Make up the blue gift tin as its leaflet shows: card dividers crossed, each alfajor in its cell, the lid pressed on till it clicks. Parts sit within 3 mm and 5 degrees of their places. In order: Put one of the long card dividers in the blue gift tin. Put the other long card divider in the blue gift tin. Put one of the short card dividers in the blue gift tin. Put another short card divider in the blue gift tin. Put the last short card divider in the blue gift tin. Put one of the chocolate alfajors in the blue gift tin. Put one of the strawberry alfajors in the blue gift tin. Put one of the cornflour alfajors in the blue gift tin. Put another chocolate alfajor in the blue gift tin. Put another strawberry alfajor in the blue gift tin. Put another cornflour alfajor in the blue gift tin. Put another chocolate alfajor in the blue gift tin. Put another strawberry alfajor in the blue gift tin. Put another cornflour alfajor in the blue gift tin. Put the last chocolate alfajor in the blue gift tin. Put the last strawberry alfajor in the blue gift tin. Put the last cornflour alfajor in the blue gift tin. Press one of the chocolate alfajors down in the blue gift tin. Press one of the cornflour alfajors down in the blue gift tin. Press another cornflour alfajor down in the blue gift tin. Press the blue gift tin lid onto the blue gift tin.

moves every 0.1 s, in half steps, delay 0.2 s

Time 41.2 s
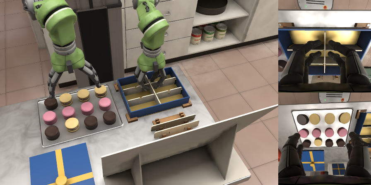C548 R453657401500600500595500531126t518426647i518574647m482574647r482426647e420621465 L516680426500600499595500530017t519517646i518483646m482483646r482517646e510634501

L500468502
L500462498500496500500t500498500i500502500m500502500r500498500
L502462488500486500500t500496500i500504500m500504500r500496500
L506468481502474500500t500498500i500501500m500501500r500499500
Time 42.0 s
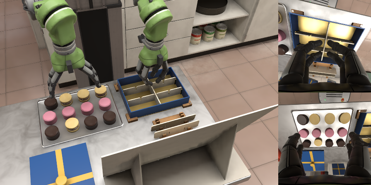C548 R453657401500600500595500531126t518426647i518574647m482574647r482426647e420621465 L517668420500600500586500550009t519513646i518488645m482488645r482513645e511626496

L513496450498438500500t500501501i500499501m500499501r500501501
L513498450498438498500e506492452
L513496448498440498500m500494503e507492448
L511498447498440500500e506488450
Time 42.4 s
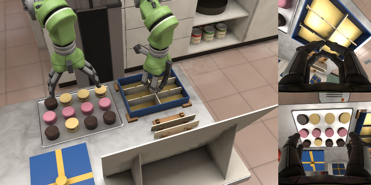C548 R453657401500600500595500531126t518426647i518574647m482574647r482426647e420621465 L520667410500600501557500582002t519510645i518492644m482492645r482509644e512622485

L513498448498438500500e508486451
L513498450498438500500
L512498452498442500500
L511498457498448500500
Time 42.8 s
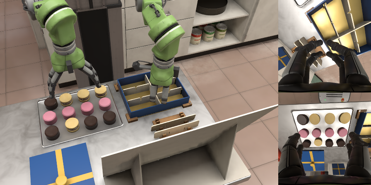C548 R453657401500600500595500531126t518426647i518574647m482574647r482426647e420621465 L523667398500600501514499599009t519513647i518488646m482487647r482513646e514619474

L509496465498458500500
L505498475498468500500
L503498484498478500500
L502498490498486500500
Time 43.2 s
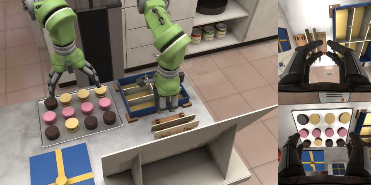C548 R453657401500600500595500531126t518426647i518574647m482574647r482426647e420621465 L525667389500600501481499598010t519513647i518488646m482487647r482513646e515615465

hold
hold
hold
L500498502
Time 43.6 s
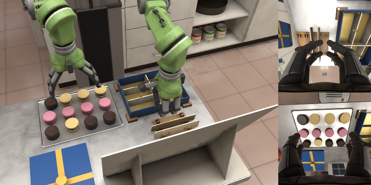C548 R453657401500600500595500531126t518426647i518574647m482574647r482426647e420621465 L526667387500600500470499595010t519513647i518488646m482487647r482513646e516614462

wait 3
L503504495
L507512485
L509526475
L510538473498498500500
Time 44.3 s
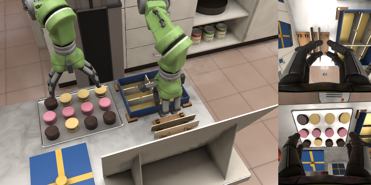C548 R453657401500600500595500531126t518426647i518574647m482574647r482426647e420621465 L526667386500600500470500595010t519513647i518488646m482487647r482513646e516614462

L506538483
L503532497
L500526502
L499522504
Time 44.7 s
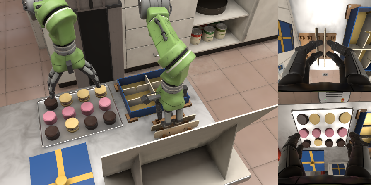C548 R453657401500600500595500531126t518426647i518574647m482574647r482426647e420621465 L528674381500600501469499595010t519513647i518488646m482487647r482513646e517616457

L499510504
hold
hold
Lt500497500i500501500m500501500r500498500
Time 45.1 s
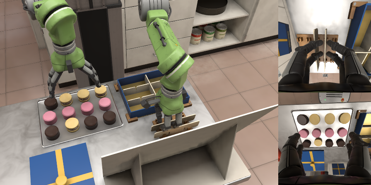C548 R453657401500600500595500531126t518426647i518574647m482574647r482426647e420621465 L528678381500600500469500595009t519513647i518488646m482489646r482513646e517618458

Lt500495500i500504500m500504500r500496500
Lt500495500
L500502502t500495500i500503501m500503501r500495500
Lt500500499i500504501m500504501r500495500
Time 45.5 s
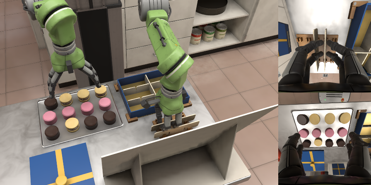C548 R453657401500600500595500531126t518426647i518574647m482574647r482426647e420621465 L528679381500600499469501595005t519511647i518490646m482490646r482512646e517619458

Lt500499499i500502500m500502500r500499500
Lt500490495i500513493m500513493r500488494
Lt500480491i500524485m500524485r500475486
Lt500475486i500532478m500532478r500467478
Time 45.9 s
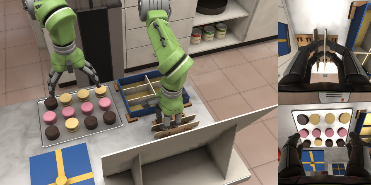C548 R453657401500600500595500531126t518426647i518574647m482574647r482426647e420621465 L528679381500600500469500595001t519509647i518493647m482493647r482509647e517619458

hold
hold
L500486502r500469480
L500474502
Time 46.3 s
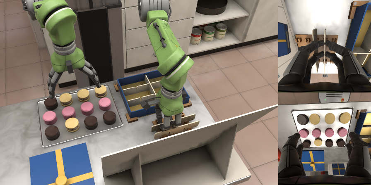C548 R453657401500600500595500531126t518426647i518574647m482574647r482426647e420621465 L528679381500600500469500595000t519507646i518494646m482495646r482507645e517619458

L500462502
L501456504500502500500
L501456515500512500500
L500462527500524500500
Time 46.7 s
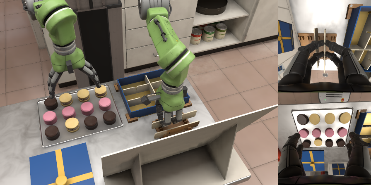C548 R453657401500600500595500531126t518426647i518574647m482574647r482426647e420621465 L528673381500600499469501595000t519506646i518494646m482495646r482507645e517617458

L500470539500534502500
L500476549499542504500e500510539
L500488559499550504500e498518549
L502496568499560504500e496520556
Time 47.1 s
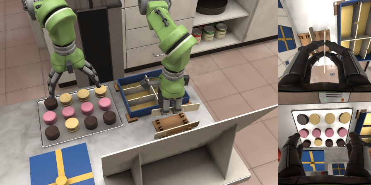C548 R453657401500600500595500531126t518426647i518574647m482574647r482426647e420621465 L528666386499600499485501599000t519506646i518494646m482495646r482507645e516615462

L501500572499564504500e496520558
L501502574499566504500
L501502574499566504500
L501502574499566504500
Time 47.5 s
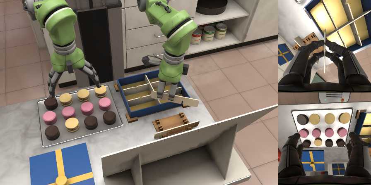C548 R453657401500600500595500531126t518426647i518574647m482574647r482426647e420621465 L528665401496600497532504595000t519506646i518494646m482495646r482507645e516619475

L501502572499566504500
L501504572499566504500
L500504566499562504500
L500506559500554502500
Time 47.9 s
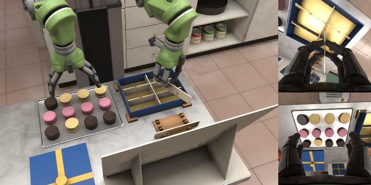C548 R453657401500600500595500531126t518426647i518574647m482574647r482426647e420621465 L528665417492600498573507568000t519506646i518494646m482495646r482507645e514623488

L500508547500540502500
L501508533500530502500
L500506520500520502500
L499506514502510500500
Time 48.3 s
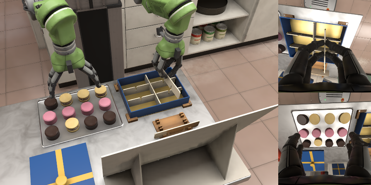C548 R453657401500600500595500531126t518426647i518574647m482574647r482426647e420621465 L528666428490600500592509539000t519506646i518494646m482495646r482507645e511625498

L498504508502504500500
hold
L500500502
hold
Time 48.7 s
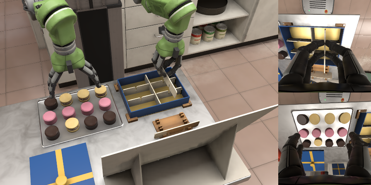C548 R453657401500600500595500531126t518426647i518574647m482574647r482426647e420621465 L528667430490599501594509532000t519506646i518494646m482495646r482507645e511625500

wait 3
L498502502501502496500t500478488i500532478
L498508502501502494500
L500510502
L500512502
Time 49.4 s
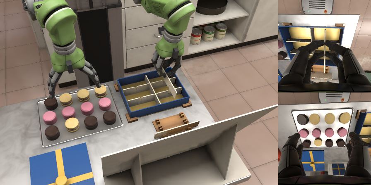C548 R453657401500600500595500531126t518426647i518574647m482574647r482426647e420622465 L528668430491600502595508531000t519506646i518494646m482495646r482507645e511626500

L499512504498500498500
L499512504495500497500
L499516504494500499500
L499518504494500499500
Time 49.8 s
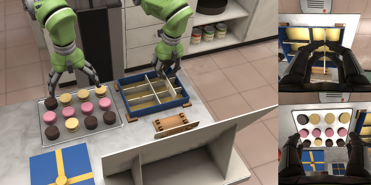C548 R453657401500600500595500531126t518426647i518574647m482574647r482426647e420622465 L528670430493600501595506531000t519506646i518494646m482495646r482507645e511628500

L499520504
L498522502
L498522502
L500520502
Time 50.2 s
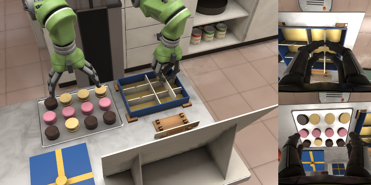C548 R453657401500600500595500531126t518426647i518574647m482574647r482426647e420621465 L528675430494600498595506531000t519506646i518494646m482495646r482507645e510631503

L500516502
L500512502
L500506502
L500502502
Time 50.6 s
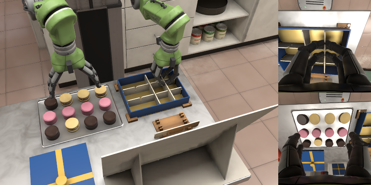C548 R453657401500600500595500531126t518426647i518574647m482574647r482426647e420622465 L528679430494600498595507531000t519506646i518494646m482495646r482507645e510634503

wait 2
Lt500489495i500518491m500517491r500483492
Lt500499500i500501500m500501500r500499500
Lt500501500i500499500m500499500r500501500
Lt500502500i500499500m500499500r500501500
Lt500502499i500499499m500499499r500502499
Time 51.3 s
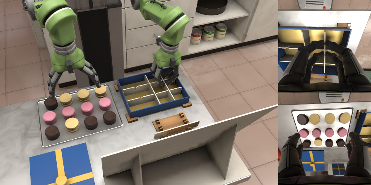C548 R453657401500600500595500531126t518426647i518574647m482574647r482426647e420622465 L528680430494600498595506531000t519507646i518493646m482494646r482508646e510634503

Lt500502499i500498499m500498499r500502499
Lt500508500i500491500m500491500r500508500
Lm500491501r500508501
Lr500506501
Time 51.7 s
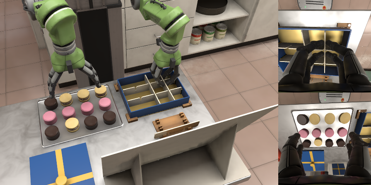C548 R453657401500600500595500531126t518426647i518574647m482574647r482426647e420622465 L528680430494600498595506531003t519510646i518491646m482492646r482510646e510634503

hold
L500494502
L500482502
L500472502
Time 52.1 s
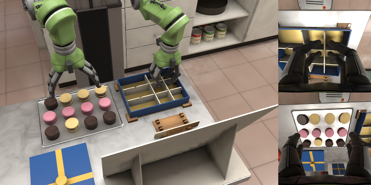C548 R453657401500600500595500531126t518426647i518574647m482574647r482426647e420621465 L528680430494600498595506531018t519517646i518483646m482483646r482517646e510634503

L498464500
L498462491500492500500t500496500i500504500m500504500r500496500
L498464479502480500500
L499470467502470498500t500499500i500501500m500501500r500499500
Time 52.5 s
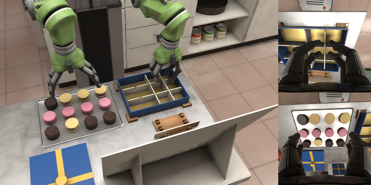C548 R453657401500600500595500531126t518426647i518574647m482574647r482426647e420621465 L528676430494600498595506531019t519517646i518483646m482483646r482517646e510632503

L499476457502462498500t500496499i500506498m500507498r500493498
L499484449500452498500t500499500i500501500m500501500r500499500
L500492441500444498500t500497499i500504499m500505499r500495499
L498496434500440500500t500494498i500509497m500509497r500491497
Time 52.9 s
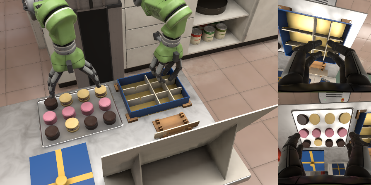C548 R453657401500600500595500531126t518426647i518574647m482574647r482426647e420622465 L528668423495600498586505550012t519514646i518486646m482486646r482514646e512626496

L498498432502438500500t500501501i500499501m500498501r500501501
L498498432500438498500
L498496432500438498500m500494502
Re500498500 L498496432500438498500e507486436
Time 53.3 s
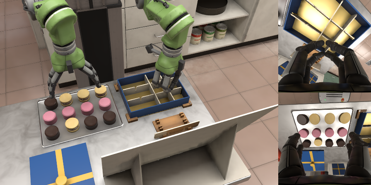C548 R453657401500600500595500531126t518426647i518574647m482574647r482426647e420622465 L528667411496600498562504579002t519509645i518492644m482493645r482508645e514622483

L498498432500438498500e505484436
L498498434500440498500e505480438
L499498438500444498500e504478442
L499498449498452498500e504482452
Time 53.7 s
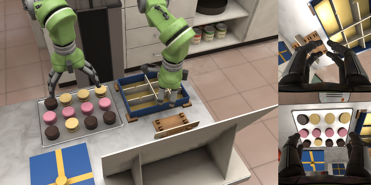C548 R453657401500600500595500531126t518426647i518574647m482574647r482426647e420621465 L528667394499600500514500599010t519513647i518487646m482487647r482512647e516618469

L498498461498462498500e502486464
L499498475498474500500e501490474
L499498484498484500500e502494482
L500498492498492500500e502498490
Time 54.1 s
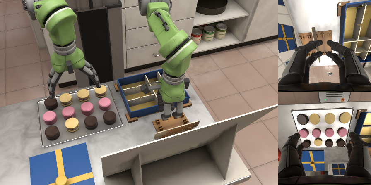C548 R453657401500600500595500531126t518426647i518574647m482574647r482426647e420621465 L528667382500600501478499597010t519513647i518487647m482487647r482512647e517613458

Le501500496
hold
hold
hold
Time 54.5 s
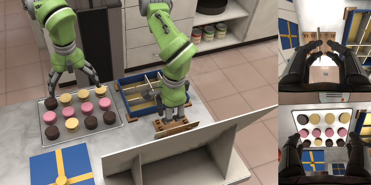C548 R453657401500600500595500531126t518426647i518574647m482574647r482426647e420621465 L528667380500600500470500595010t519513647i518487647m482487647r482512647e517612456

L500500502500498500500
hold
L500498502500500500500
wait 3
L503504495
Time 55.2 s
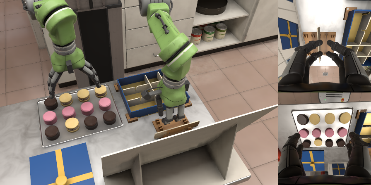C548 R453657401500600500595500531126t518426647i518574647m482574647r482426647e420621465 L528667380500600500469500595010t519513647i518487647m482487647r482512647e517612456

L507512485
L511526476
L512536474498498500500
L506536483
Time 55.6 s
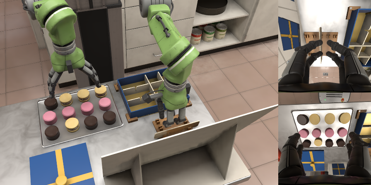C548 R453657401500600500595500531126t518426647i518574647m482574647r482426647e420621465 L529669377500600501469499595010t519513647i518487647m482487647r482512647e517612454

L501532496
L500526502
L499520504
L499510504
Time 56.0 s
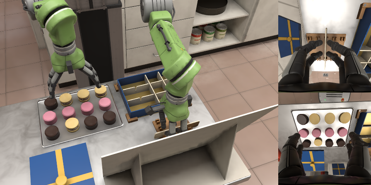C548 R453657401500600500595500531126t518426647i518574647m482574647r482426647e420621465 L530677374500600500469500595010t519513647i518487647m482487647r482512647e518614450

hold
hold
Lt500496500i500503500m500503500r500497500
Lt500494500i500505500m500505500r500495500
Lm500505500r500495500
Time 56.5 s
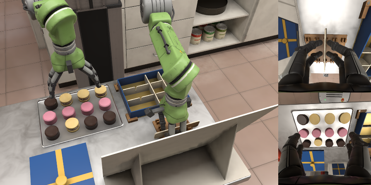C548 R453657401500600500595500531126t518426647i518574647m482574647r482426647e420621465 L530679374500600500469500595010t519513647i518487647m482487647r482512647e518616451

Li500505500m500505500r500494500
Lt500500499i500505500m500505500r500500499
Lt500494498i500507497m500507497r500492497
Lt500484492i500520489m500520489r500479489
